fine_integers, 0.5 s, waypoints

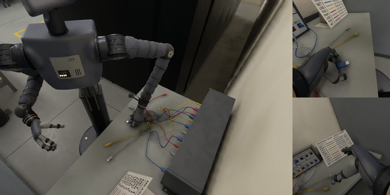R 315 -116 242, 22 86 -46, 97 -14 20, 96, tips 15 -12 123, 21 106 124, 4 106 125, -13 107 122, -28 104 102. L 170 255 2, -8 -49 -87, -99 16 0, 15, tips 17 -26 106, 17 -68 108, 7 -43 74, -10 -40 66, -22 -39 59. Base. Camera 749 209 979, -62 16 -77, 22 98 3
31453,-11573,24205,-16456,-16079,-11933,9600,1497,-1209,12305,2110,10572,12421,396,10639,12530,-1254,10678,12160,-2816,10442,10219,16964,25524,174,17572,-20568,4702,1471,1704,-2594,10620,1724,-6812,10761,654,-4318,7429,-1029,-4016,6575,-2153,-3904,5946,0,0,0

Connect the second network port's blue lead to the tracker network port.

31479,-11572,24176,-16456,-16076,-11933,9600,1492,-1200,12307,2112,10562,12425,393,10631,12533,-1256,10666,12164,-2816,10434,10224,16984,25583,191,17581,-20555,4716,632,1704,-3094,10620,1844,-6015,10773,655,-4319,7439,-1040,-3982,6517,-2125,-3903,5952,-3,0,1
